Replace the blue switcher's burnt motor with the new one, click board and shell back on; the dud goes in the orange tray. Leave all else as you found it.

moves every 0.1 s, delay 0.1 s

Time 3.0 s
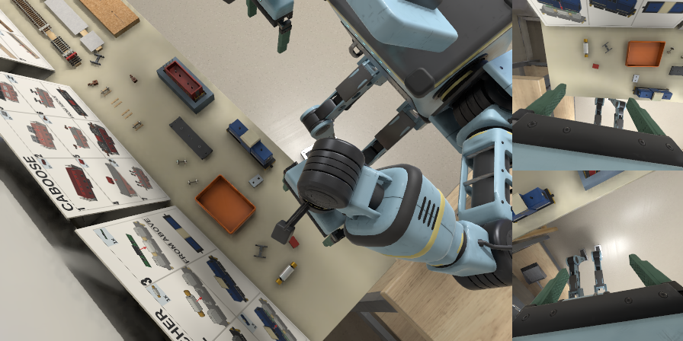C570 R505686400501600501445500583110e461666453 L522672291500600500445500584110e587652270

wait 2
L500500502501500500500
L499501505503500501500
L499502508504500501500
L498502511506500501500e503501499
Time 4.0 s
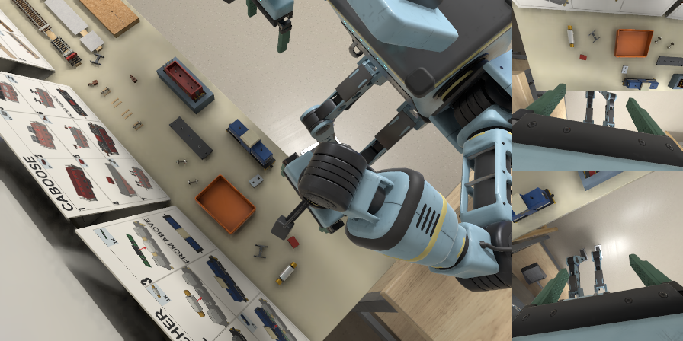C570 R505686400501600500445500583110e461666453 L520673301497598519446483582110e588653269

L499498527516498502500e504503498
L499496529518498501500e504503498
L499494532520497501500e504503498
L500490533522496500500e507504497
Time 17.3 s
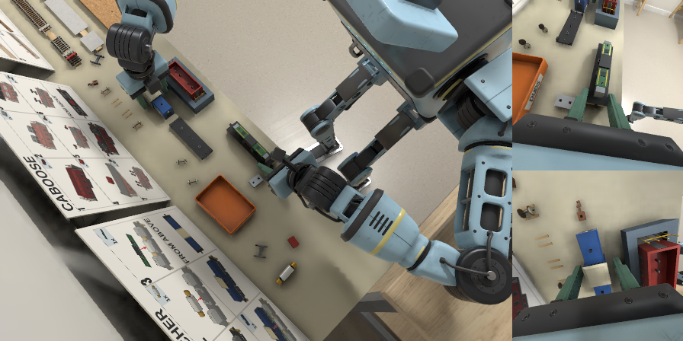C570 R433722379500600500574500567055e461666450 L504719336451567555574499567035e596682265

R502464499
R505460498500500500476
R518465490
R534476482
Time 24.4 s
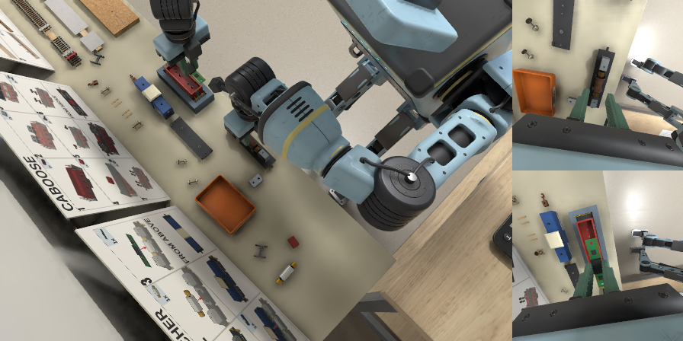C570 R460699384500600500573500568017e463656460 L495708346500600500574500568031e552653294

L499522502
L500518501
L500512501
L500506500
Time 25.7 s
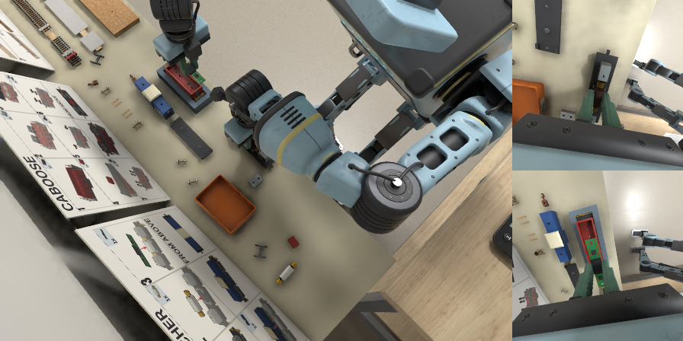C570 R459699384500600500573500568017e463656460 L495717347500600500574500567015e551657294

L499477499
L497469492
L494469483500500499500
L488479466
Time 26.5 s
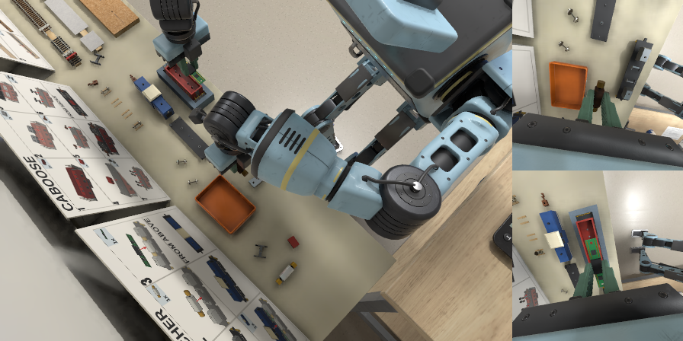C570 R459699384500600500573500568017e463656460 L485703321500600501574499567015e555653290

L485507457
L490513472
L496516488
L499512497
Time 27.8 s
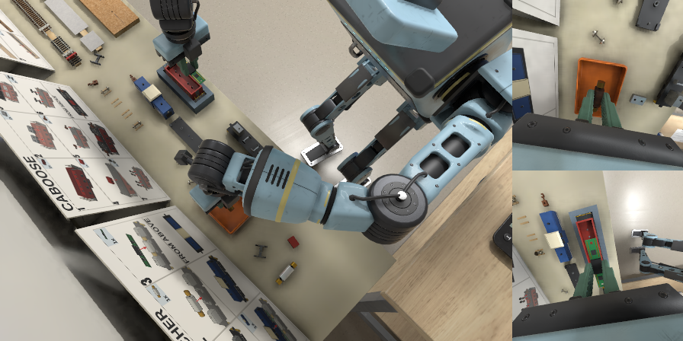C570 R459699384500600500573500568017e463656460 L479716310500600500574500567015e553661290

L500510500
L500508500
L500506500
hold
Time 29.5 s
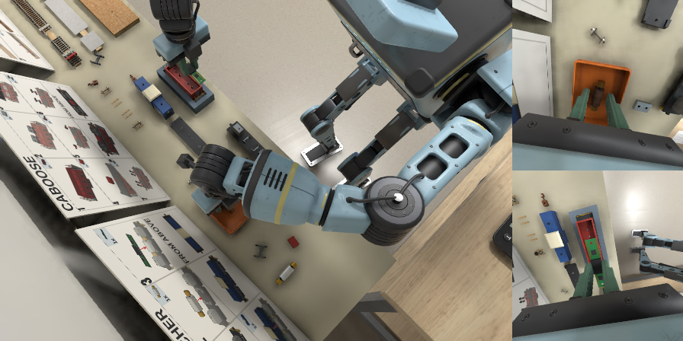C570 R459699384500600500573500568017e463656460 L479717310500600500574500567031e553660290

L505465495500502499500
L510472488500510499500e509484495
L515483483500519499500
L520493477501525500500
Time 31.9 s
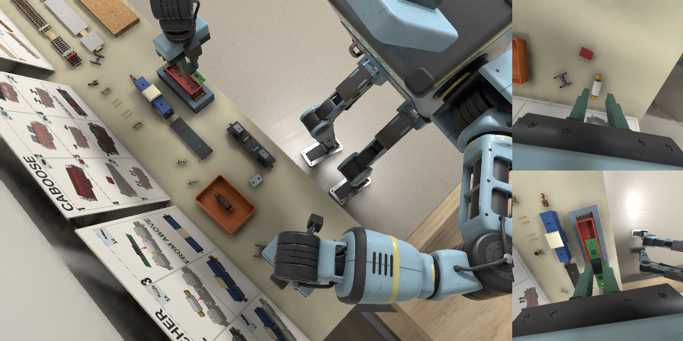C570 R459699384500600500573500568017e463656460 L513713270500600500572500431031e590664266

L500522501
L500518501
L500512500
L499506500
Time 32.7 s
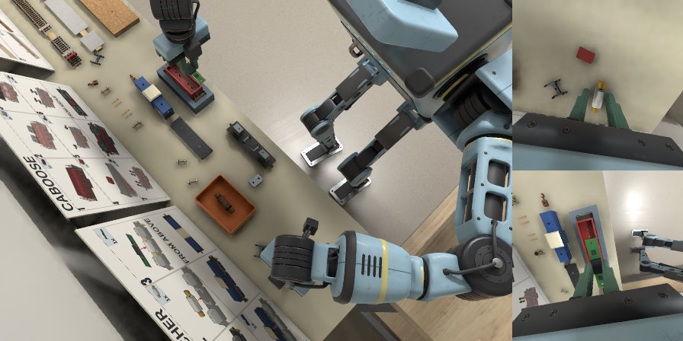C570 R459699384500600500573500568017e463656460 L513721270500600500572500431022e590667266

L500500500
hold
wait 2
L500490500
L500478500e500488501
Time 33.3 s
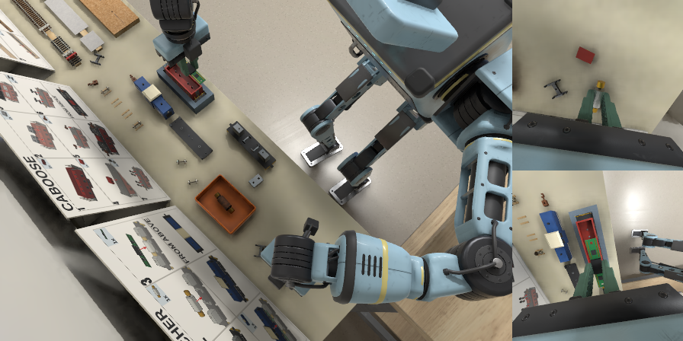C570 R459699384500600500573500568017e463656460 L513721270501600500572500430015e590667266

L499467502e499484501
Re500500499 L498463506500498500500e497483503
L495468518500491500500e492483505
L492478530500483500500
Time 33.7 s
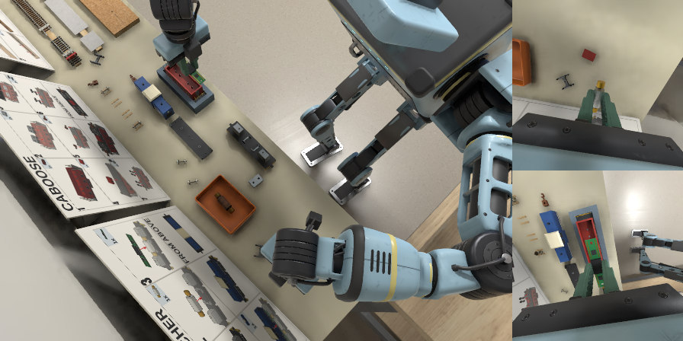C570 R459699384500600500573500568017e463656460 L513707272500600500574500433015e589660267

L489490541499477500500
L487497548499474500500
L487500551500473500500
L487500551500473501500e477492512
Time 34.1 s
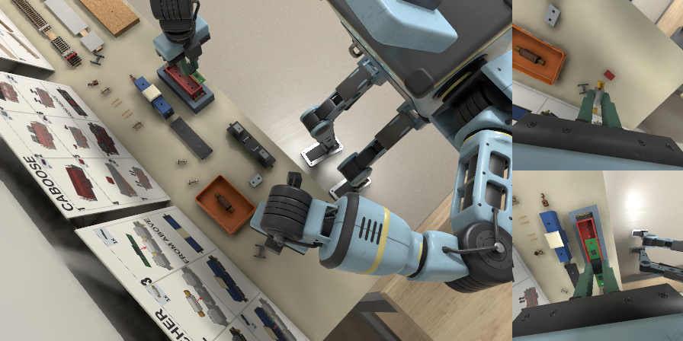C570 R459699384500600500573500568017e463656460 L508703291501600500592499462015e580657271

L487500551500473501500e475489515
L487499550500473501500
L487500550500473500500
L486500551500473500500
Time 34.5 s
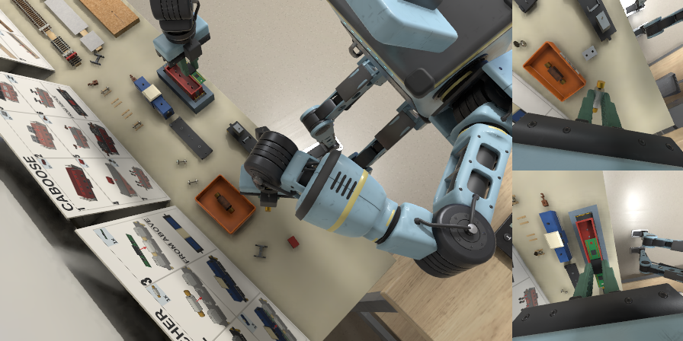C570 R459699384500600500573500568017e463656460 L503703314500600500600500502015e569653279

L486500551499473501500e471490525
L487499551499473501500e474488526
R500500500 L488500549500474501500e473492528
L488502544500475501500e476495527
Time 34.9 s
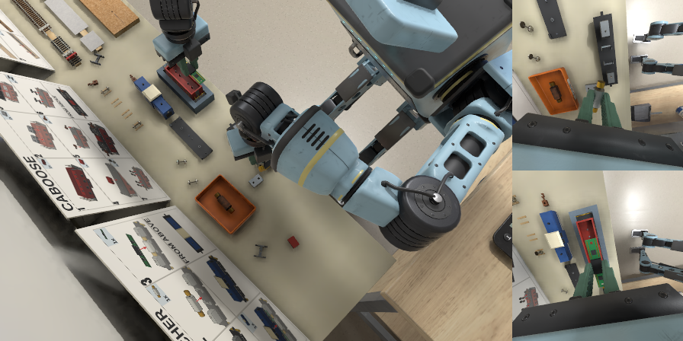C570 R459699384500600500573500568017e463656460 L497703336501600500591500541015e556650290

L492507530500478501500e484497519
L497511514500483500500
L500508503501490500500
L500503500
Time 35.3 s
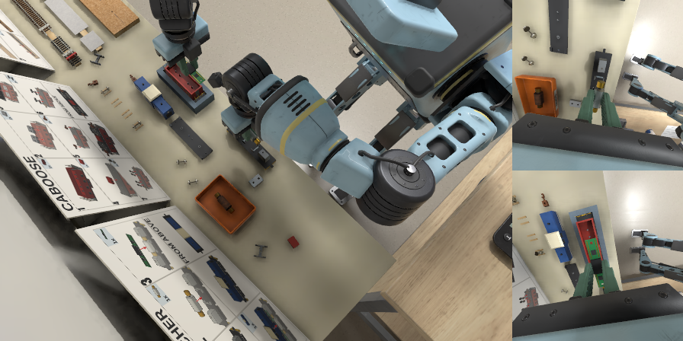C570 R459699384500600500573500568017e463656460 L495706347501600500575499566015e552649296

hold
hold
L500508500503500503500
L499517500507500506500
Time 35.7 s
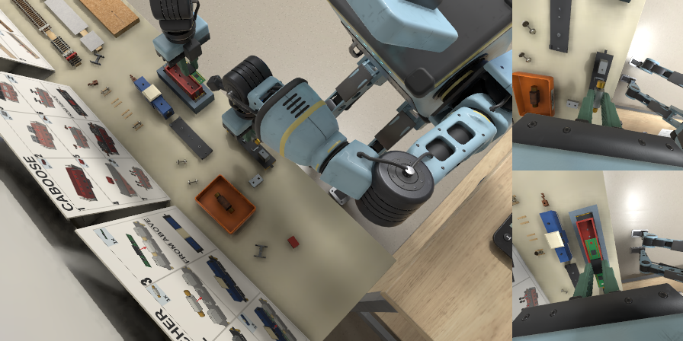C570 R459699384500600500573500568017e463656460 L494706347500600501574499567015e552651294

L500519500506500505500
L500515500
L500511500500500501500
L500508500
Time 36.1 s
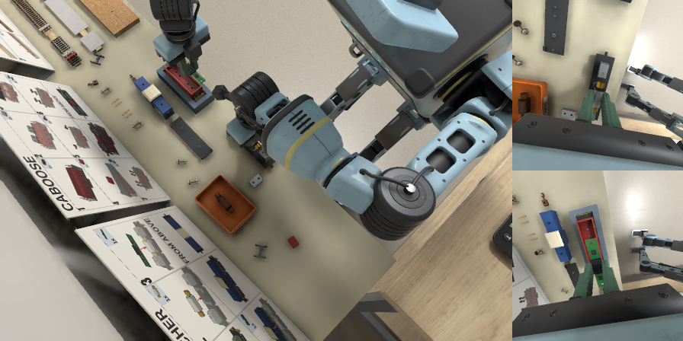C570 R459699384500600500573500568017e463656460 L494714347494600508574499567015e554656290

L500506499
L501504499
L502502499
L502501499499500499500
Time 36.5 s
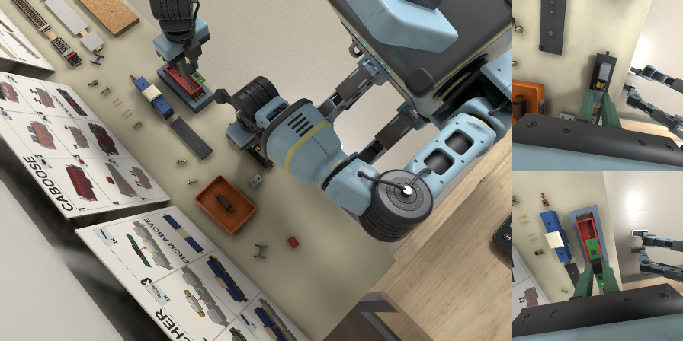C570 R459699384500600500573500568017e463656460 L495716347494600508574499567015e554657290

L501500499498500498500
L500501500496500496500
L499501500495500496500e492494511
L499501500496500496500
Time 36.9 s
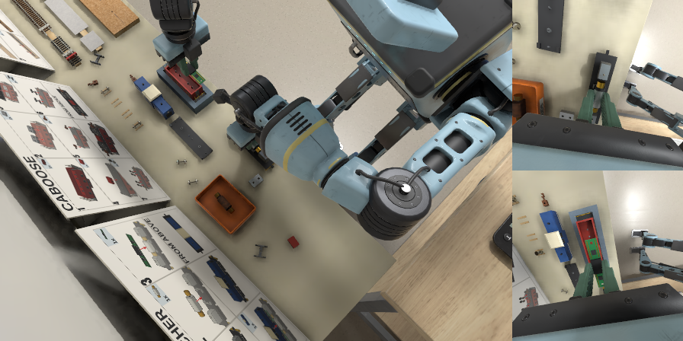C570 R459699384500600500573500568017e463656460 L495717347498600503574499567015e552655293

L500500500498500498500
hold
L500500500
hold
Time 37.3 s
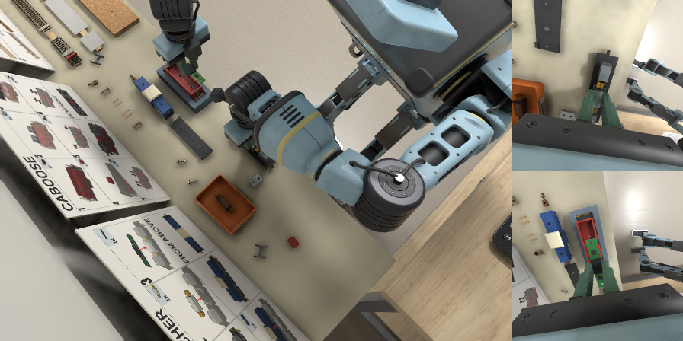C570 R459699384500600500573500568017e463656460 L495717347500600501574499567015e551655294

hold
hold
L500500500500500500516
hold
hold
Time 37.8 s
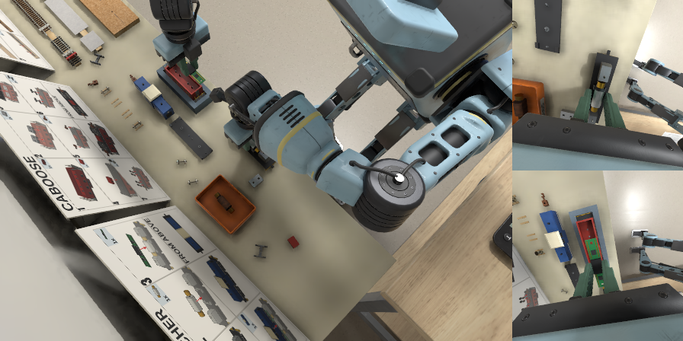C570 R459699384500600500573500568017e463656460 L495717347500600501574499567031e551655294

hold
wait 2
L500489500
R501500499 L501478499
R507500493 L505469495
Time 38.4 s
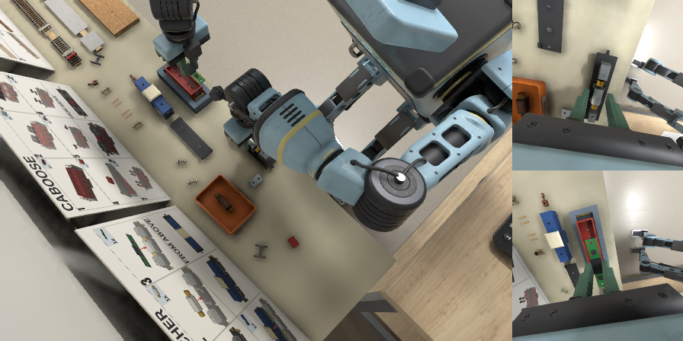C570 R459699384500600500573500568017e463656460 L495712347500600501574499567031e551653294

R515500484 L512467487e515481491
R525500473 L523476475e526485479
R533499465 L534487464e536493469
R540499458 L540493457e544498465
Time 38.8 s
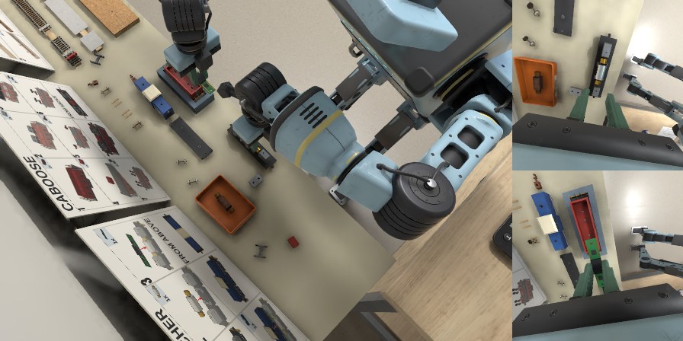C570 R469699373500600500573500568017e463654449 L504702337500600500574500567031e562647285

R543500455 L541495456
R544500454 L541496457
R543501456e514493450 L539496458
R536508462e514496458 L535496462
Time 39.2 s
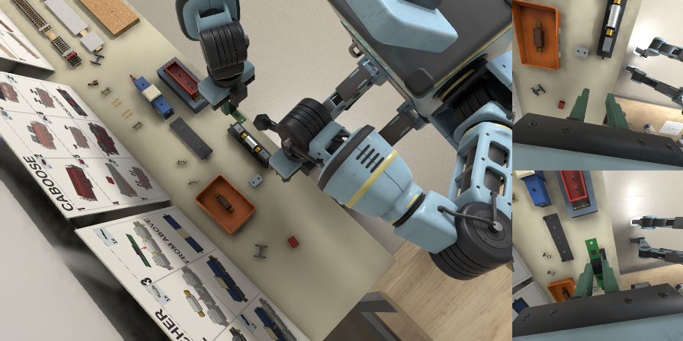C570 R488699353500600500573500568017e467651427 L522700317499600500574500567031e584649272

R527514471 L529497469
R515520484 L520498479
R505520494 L512499487
R501513499 L505499494
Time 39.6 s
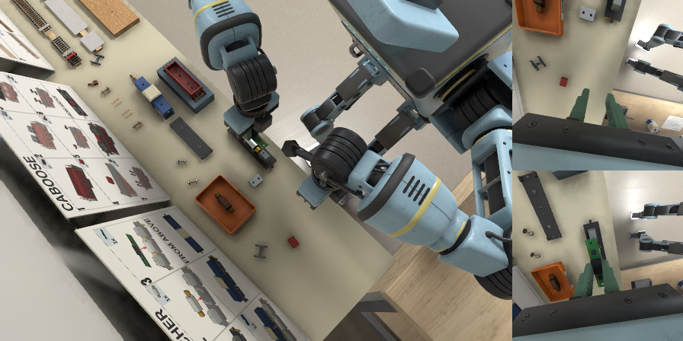C570 R496707345500600500574500568017e470654418 L531699307500600500574500567031e597651267

hold
hold
hold
R500508501
R500515501500501500500
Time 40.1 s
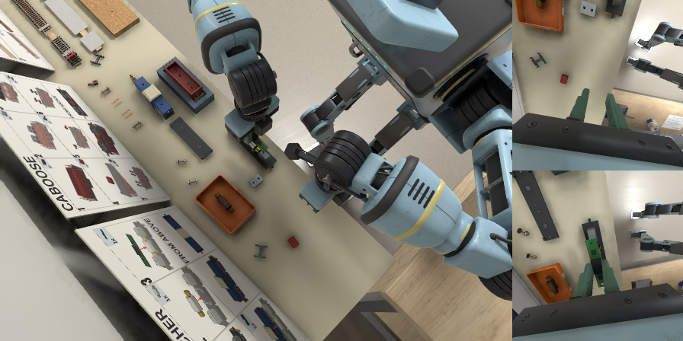C570 R496708345500600500573500568017e470655418 L531699307500600500574500567031e597651267

R499516501
R499513500
R500510500
R500506500
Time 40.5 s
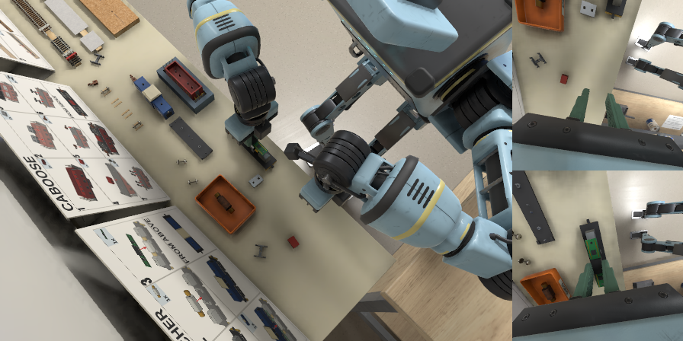C570 R496714345500600500574500567017e469658418 L531699307500600500574500567031e597651267

R500504500
R500503500
hold
R500502500
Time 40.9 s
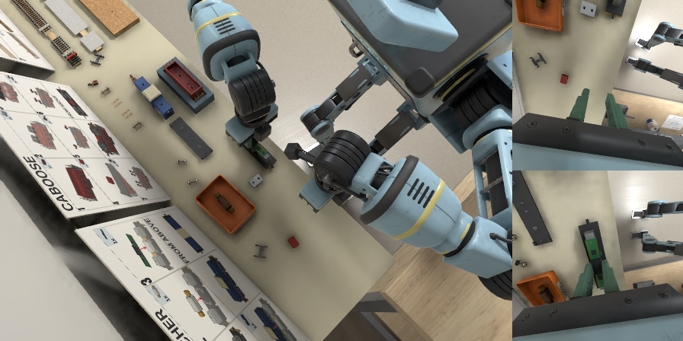C570 R496716345500600500574500567017e469658418 L531699307500600500574500567031e597651267

hold
hold
R500501500
R500500500
R500499500
R500498500
hold
hold
R500498500
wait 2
R500500500
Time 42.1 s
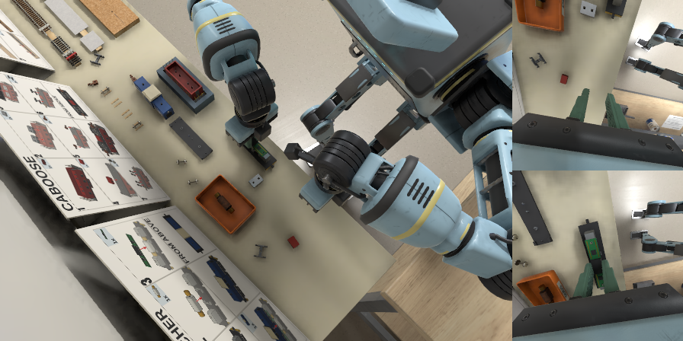C570 R496715345500600500574500567017e469658418 L531699307500600500574500567031e597651267

R500501500500500500515
R500501500500500500514
hold
hold
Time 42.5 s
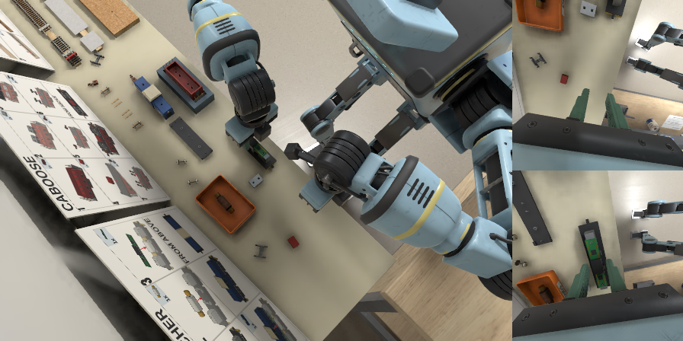C570 R496716345500600500574500567031e469658418 L531699307500600500574500567031e597651267

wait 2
R500489501
R498477502500500500524
R488471506
R476472513
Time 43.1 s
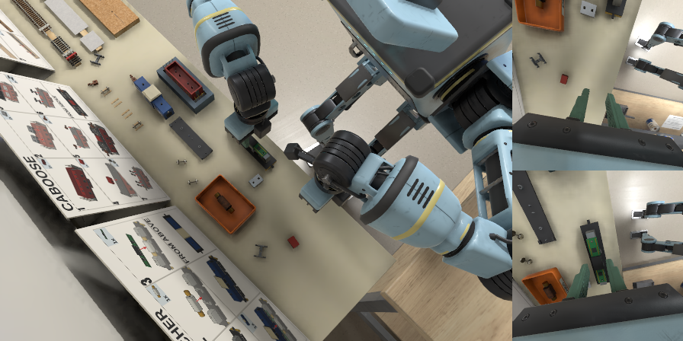C570 R495709346500600500574500567039e469655420 L531699307500600500574500567031e597651267

R460482521e492491528
R449494526
R445500529
R444500529
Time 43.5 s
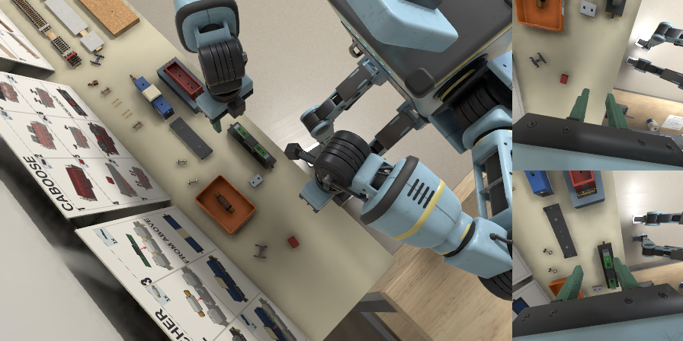C570 R476703356500600500574500567055e465654434 L531699307500600500574500567031e597652267

R444500529
R444500529
R445500528
R447502527e498503516
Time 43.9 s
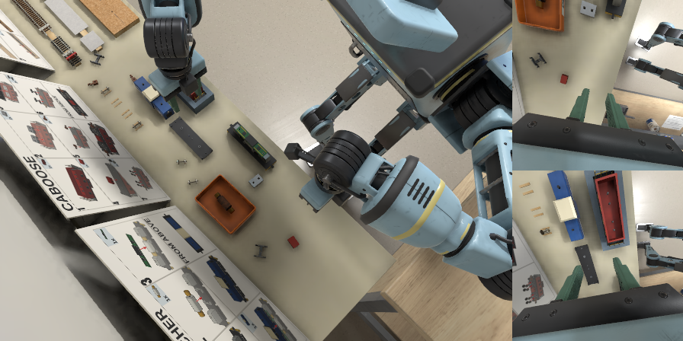C570 R452703369500600500574500567055e463657446 L531699307500600500574500567031e597652267

R455509523e499504512 Le500496501
R466515518
R480520510
R492520504
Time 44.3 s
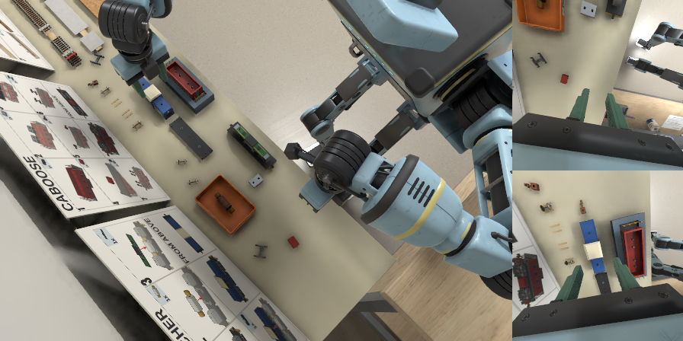C570 R434708378500600500574500567055e462660450 L531699307500600500574500567031e597651267

R498513500
hold
hold
hold
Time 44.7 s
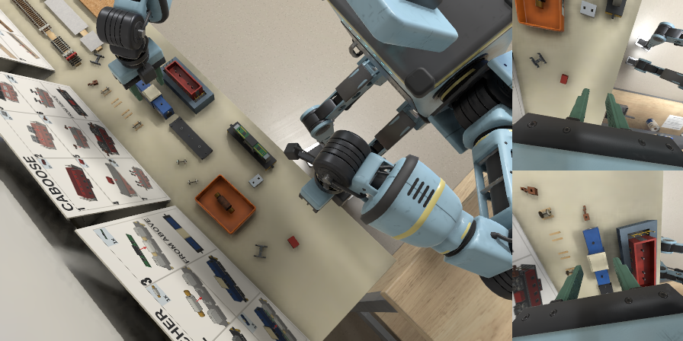C570 R433712378500600500574500567055e462662450 L531699307500600500574500567031e597651267

R501508500
R501516500
R501521500
R500520499
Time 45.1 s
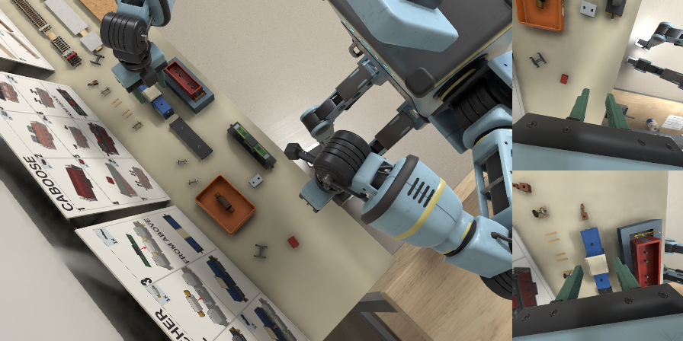C570 R434718378500600500574500567055e461664450 L531699307500600500574500567031e597651267

R500517500
R500511500
R500505500
R500502500
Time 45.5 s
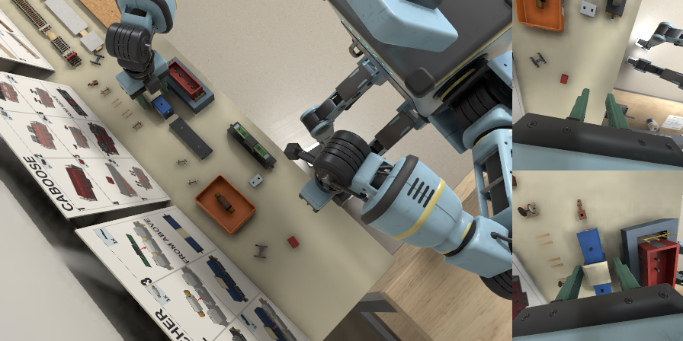C570 R434723378500600500574500567055e461667450 L531699307500600500574500567031e597651267

hold
R500500500500500500460
R500500500500500500460
R500500500500500500460
R500500500500500500460
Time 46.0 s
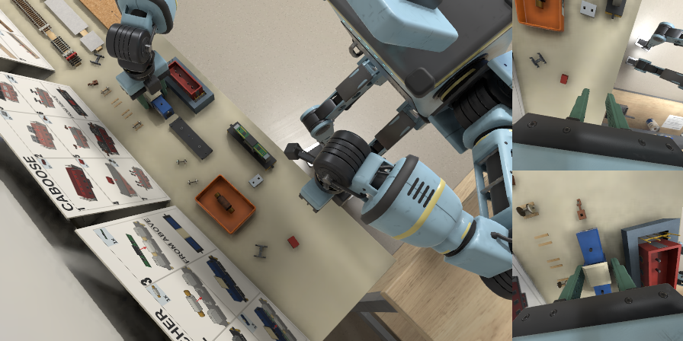C570 R434723378500600500574500567035e461667450 L531699307500600500574500567031e597651267

hold
hold
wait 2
R500488500
R500475500
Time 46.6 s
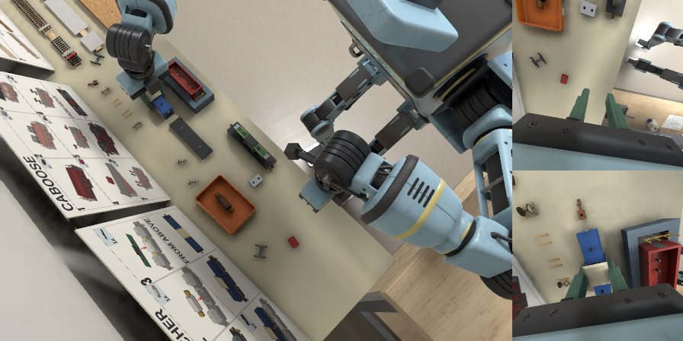C570 R434721378500600500574500567034e461666450 L531699307500600500574500567031e597651267

R502464499
R506460497
R518465488e503479489
R532477477
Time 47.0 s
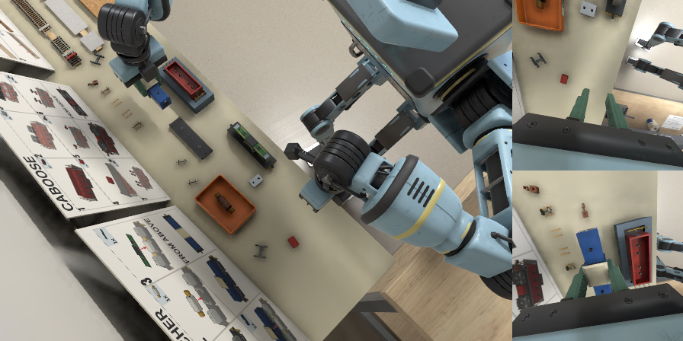C570 R437706376500600500574500567034e462658448 L531699307500600500574500567031e597651267

R544488469
R551496464
R553500463
R553501463500500499500
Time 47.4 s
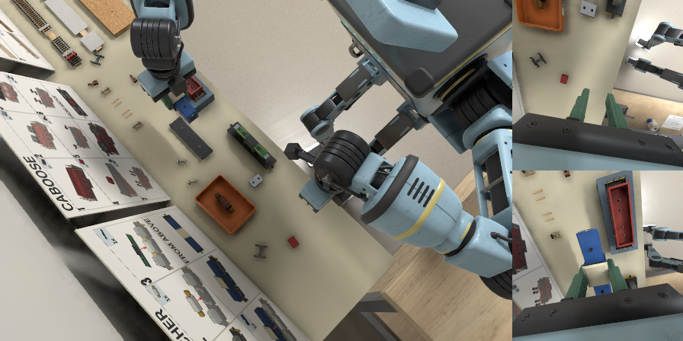C570 R458703361500600500574500567034e464656437 L531699307500600500574500567031e597651267

R553500463e510494464
R553500463e513493460
R550501465e515494461
R545503468
